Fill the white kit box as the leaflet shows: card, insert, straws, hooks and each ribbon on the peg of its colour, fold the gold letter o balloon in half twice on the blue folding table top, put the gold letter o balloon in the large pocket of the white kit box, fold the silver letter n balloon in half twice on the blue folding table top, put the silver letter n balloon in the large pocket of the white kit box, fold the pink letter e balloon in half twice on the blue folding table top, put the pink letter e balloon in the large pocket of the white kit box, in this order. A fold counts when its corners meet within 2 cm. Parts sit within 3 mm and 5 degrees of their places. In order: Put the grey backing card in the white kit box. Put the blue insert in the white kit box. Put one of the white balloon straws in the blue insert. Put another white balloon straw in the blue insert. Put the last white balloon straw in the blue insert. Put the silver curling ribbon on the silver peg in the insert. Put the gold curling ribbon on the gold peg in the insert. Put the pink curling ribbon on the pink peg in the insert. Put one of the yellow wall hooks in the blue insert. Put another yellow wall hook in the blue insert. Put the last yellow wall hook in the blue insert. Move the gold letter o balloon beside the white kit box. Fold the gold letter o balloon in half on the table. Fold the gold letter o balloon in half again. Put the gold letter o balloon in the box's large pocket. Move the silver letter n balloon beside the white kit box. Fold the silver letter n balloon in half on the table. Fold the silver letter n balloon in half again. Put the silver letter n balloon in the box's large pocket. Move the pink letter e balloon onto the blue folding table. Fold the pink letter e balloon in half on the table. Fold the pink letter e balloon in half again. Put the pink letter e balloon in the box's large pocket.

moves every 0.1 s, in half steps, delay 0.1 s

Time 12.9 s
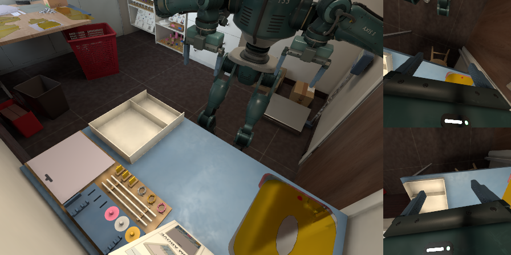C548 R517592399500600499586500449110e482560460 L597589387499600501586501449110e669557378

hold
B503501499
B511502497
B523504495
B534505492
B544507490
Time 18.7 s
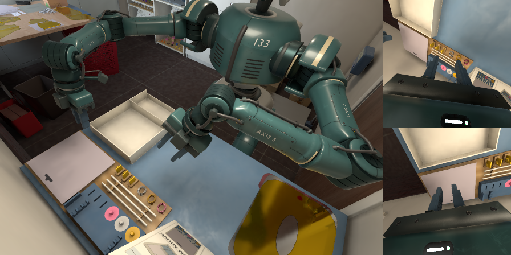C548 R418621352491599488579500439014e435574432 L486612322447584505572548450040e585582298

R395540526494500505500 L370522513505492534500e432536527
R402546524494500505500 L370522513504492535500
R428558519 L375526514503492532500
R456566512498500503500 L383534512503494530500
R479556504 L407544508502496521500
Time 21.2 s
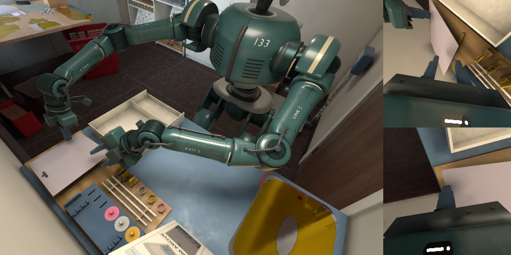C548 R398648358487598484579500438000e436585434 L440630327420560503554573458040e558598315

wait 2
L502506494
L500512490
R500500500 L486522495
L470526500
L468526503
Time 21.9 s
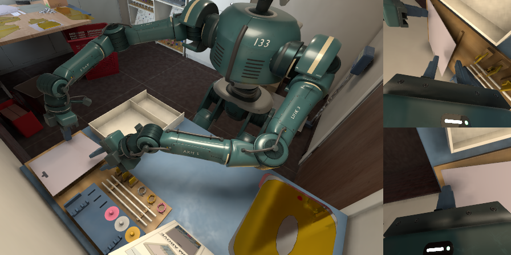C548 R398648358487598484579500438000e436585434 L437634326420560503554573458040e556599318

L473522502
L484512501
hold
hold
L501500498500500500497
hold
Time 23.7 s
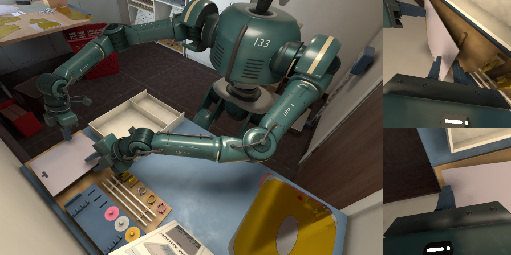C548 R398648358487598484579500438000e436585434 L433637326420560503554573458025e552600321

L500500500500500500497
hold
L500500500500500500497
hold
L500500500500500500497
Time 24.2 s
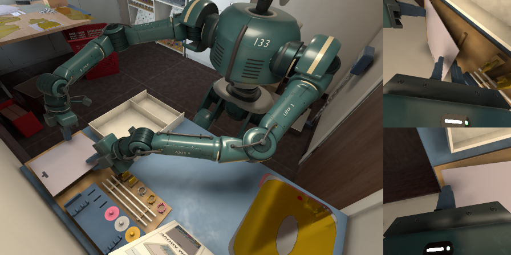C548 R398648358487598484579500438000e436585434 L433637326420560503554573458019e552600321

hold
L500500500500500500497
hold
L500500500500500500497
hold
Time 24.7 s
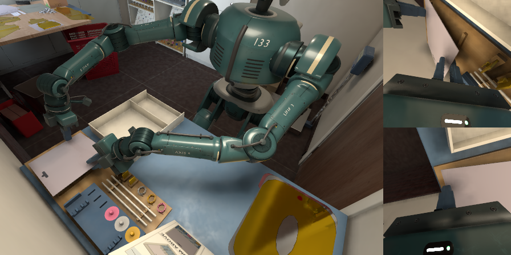C548 R398648358487598484579500438000e436585434 L433637326420560503554573458013e552600321

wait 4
L500502500
hold
hold
R495486504
R490470510
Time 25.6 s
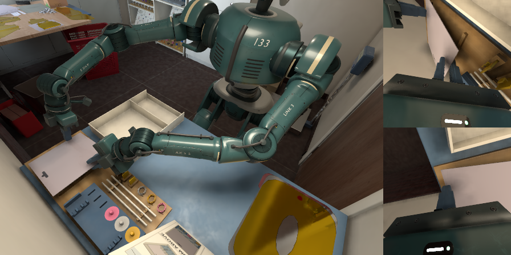C548 R397647358487598484579500438000e436584434 L433637326420560503553574459013e552600321

R482450521
R478442529 L499500502
R481448528 L496486505
R486462522 L492470507
R490480513 L488458509
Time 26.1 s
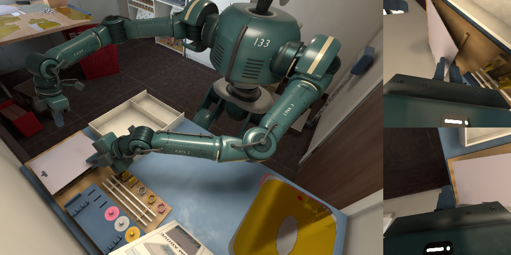C548 R393634365487598484579500438000e435579439 L432634327420560503553574458011e552599321

L484452511498500499497
L480450513
L479452514
L477454518500498500497e476468512
L476454519e476468515
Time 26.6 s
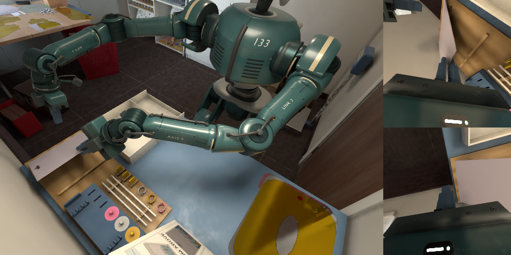C548 R392634365487598484579500438000e435579440 L427620331420560503554574458003e546591323

L482456514e480470513
L486454509
L492454504
L499462502
L500478500
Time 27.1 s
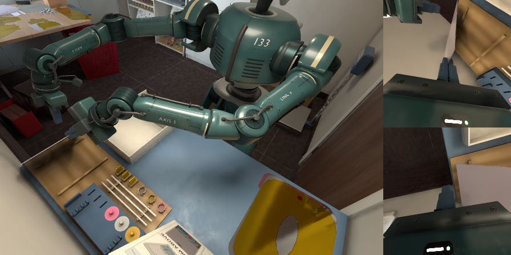C548 R392634365487598484579500438000e435579440 L424609333420560502554573458001e542584325

hold
hold
hold
L500484500
L503470502
L521460518
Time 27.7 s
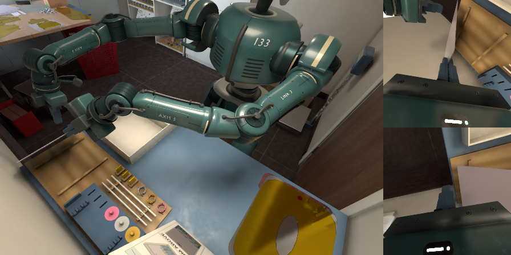C548 R392634365487598484579500438000e435579440 L424606333420560502554573458001e542582325

L544460535
L560476553502500501500e538500459
L572494564e540506460
L577504568
L578506569
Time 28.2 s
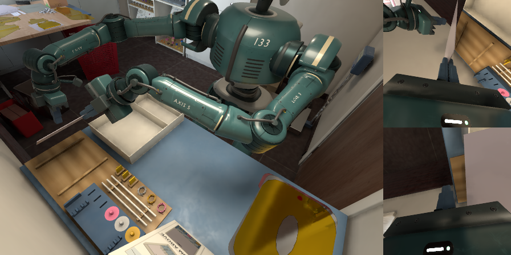C548 R392634365487598484579500438000e435579440 L439600346420560502554573459001e552583315

L578506569
L579506572502502501500e522516487
L574508568e517512490
L570508563e507510498
L552504547
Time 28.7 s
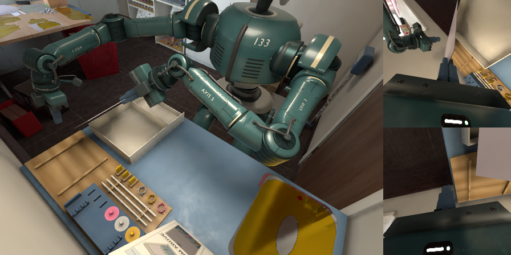C548 R392634365487598484579500438000e435579440 L460601365420559503553574459001e557588312

L533504530
L516502515
hold
hold
hold
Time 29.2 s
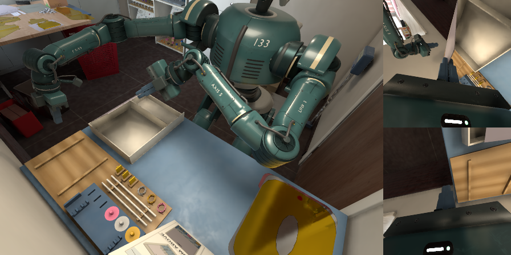C548 R392634365487598484579500438000e435579440 L467602370420560504553574459001e557589312

L499520504501500498500
L498538506
L498548506501498498500
L498552506e505526506
L499544504e506520505
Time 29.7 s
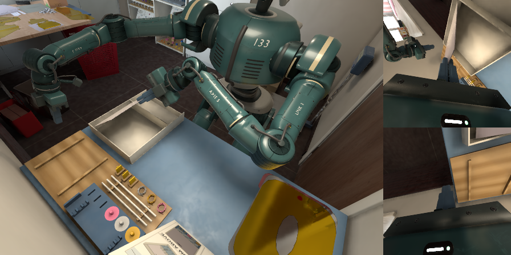C548 R392633365487598484579500438000e435579440 L466612372421561503555573460001e558594314

L499534502e505516504
L500524500
L499518502501500498510
L498506503
L495496504500500500520
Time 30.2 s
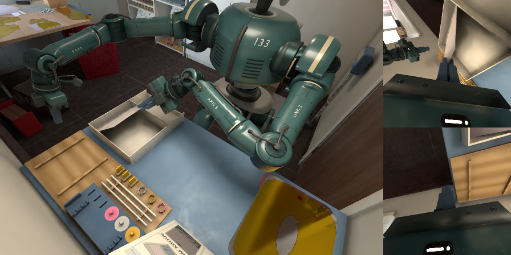C548 R392634365487598484579500438000e435579440 L466618372421561504555573460011e558597315

L492490504
hold
L505508496
L516522489
L522536484
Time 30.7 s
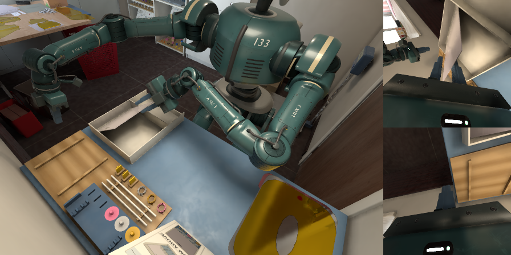C548 R392634365487598484579500438000e435579440 L466619372421561503555573460022e559598314

L524544481
L524548481e537520488
L522550484e533518490
L520548487
L516544489
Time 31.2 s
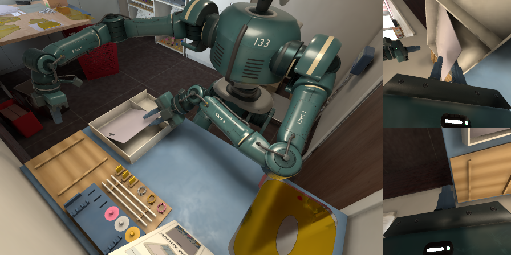C548 R392634365487598484579500438000e435579440 L473632367421561504555574460022e569605311

L513538490
L509528492
L513508490
L517486488
L519476484
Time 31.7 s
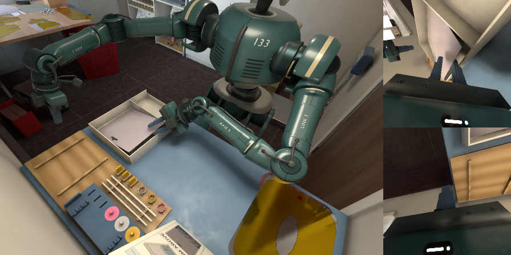C548 R392634365487598484579500438000e435579440 L476636364421561504555574460022e574607310

L516478485e515480484
L509486492
hold
L500500500
hold
R503500500 L503498500
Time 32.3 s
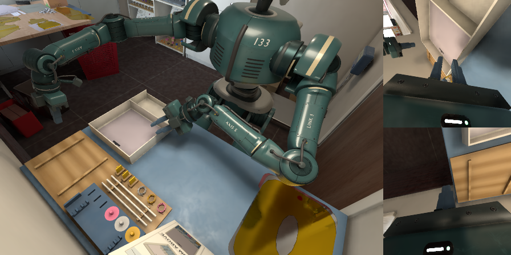C548 R392634365487598484579500438000e435579440 L479633362421561504555574460022e577604308

R516500502 L512490491
R532500507501500498500 L523480480
R560498513505500496500 L543468462499500494500
R585498516508500493500 L558460443498502489500e560440457
R603498520509500492500 L563464420498508473500
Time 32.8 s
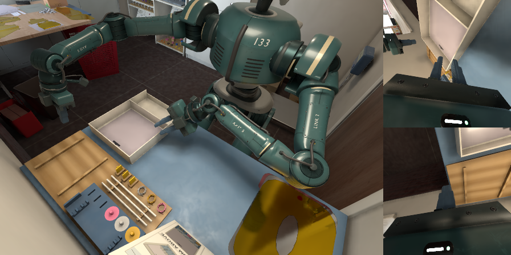C548 R402633367489598486579500438000e435578445 L486627356423563503557572460022e586597302

R609500522510498493500 L561476406497512458500
R609500522510498493500 L556484399497514448500
R610498520510500490500 L552490394496514442500
R611502518510500490500 L553490392496516439500
R606510519510500493500e500500497 L553490392496516439500
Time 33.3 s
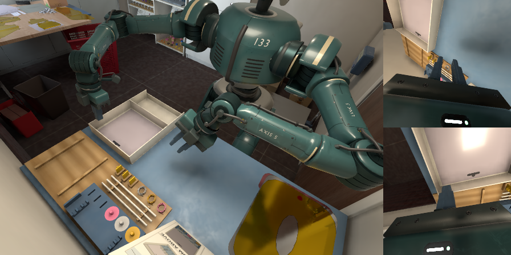C548 R432633372496600495579500439000e435579450 L501622329457590507576541450022e595575296

R582532517508500493500e500506493 L550490397497516440500
R553550510505500494500 L547490408496514445500
R526552505 L534490431498510459500
R510538500 L522492457499506474500
R503520500 L511498478498504486500
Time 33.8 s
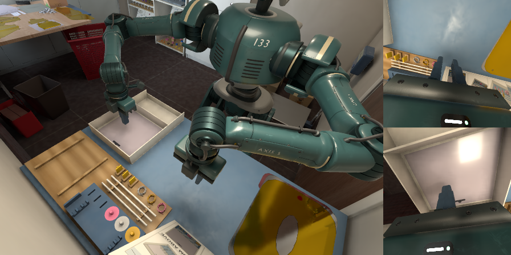C548 R448643375500600500579500439000e436582449 L513619305501600508580504440022e587568297

L503500492
hold
L500500500
R497502500
R498514499502500501500
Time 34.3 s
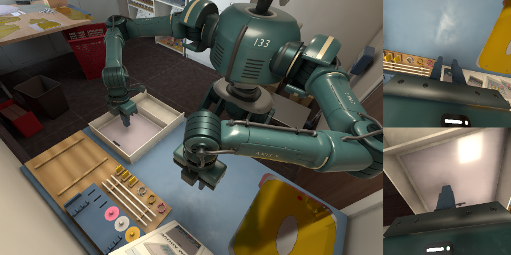C548 R448645375500600499579500439000e436582449 L514619304506600507579500439022e586567297

R500526500
R501526498
R498518499
R498512499
R500508500
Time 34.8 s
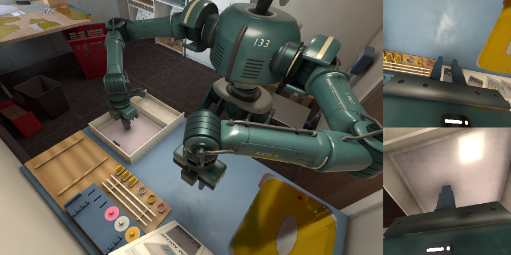C548 R448651375500600500579500439000e436584448 L514619304506600507579500439022e586567297

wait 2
R499504502
hold
R498504503
R496504505
R495504506
R495504506
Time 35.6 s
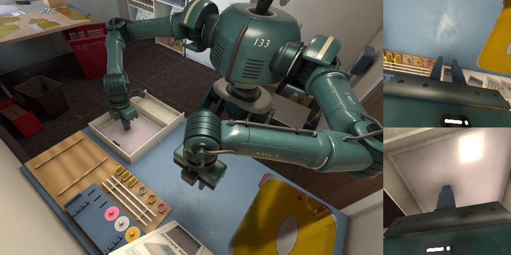C548 R448651375500600500579500439000e436584448 L514619304505600507579500439022e586567297

hold
R498502503
R498492503
R499482502
R500476500
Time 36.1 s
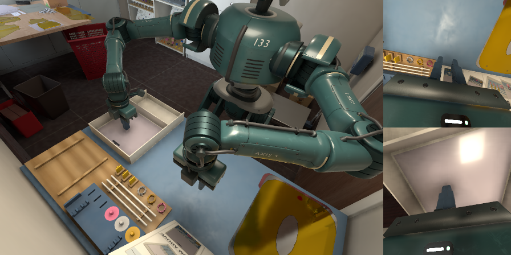C548 R447649376500600500579500439000e436584449 L514619304506600507579500439022e586568297

R500476500
R500486500
hold
hold
R500482500
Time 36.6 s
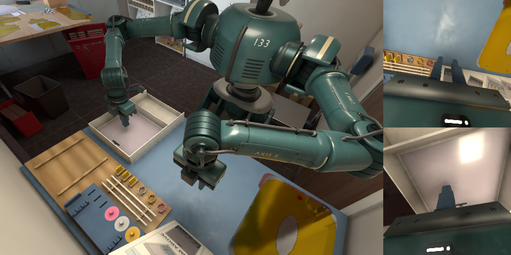C548 R447646376500600500579500439000e436583449 L514619304506600507579500439022e586567297

R500462500
R500442493501508498500
R499434482501518496530
R498454466502536491500
R498478453503554490500
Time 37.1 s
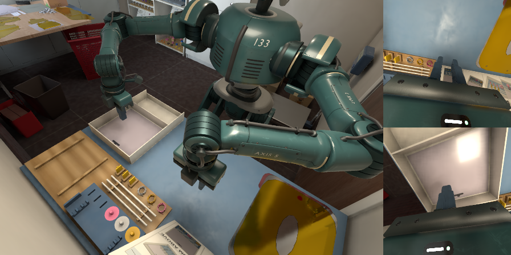C548 R447632372503600500569498428008e435579446 L514619304505600507579500439022e586567297

R497488448502560487500
R498490446502562487500e502498454
R498490446501562488500e502494457
R496490445501560488500
R496490445501560488500
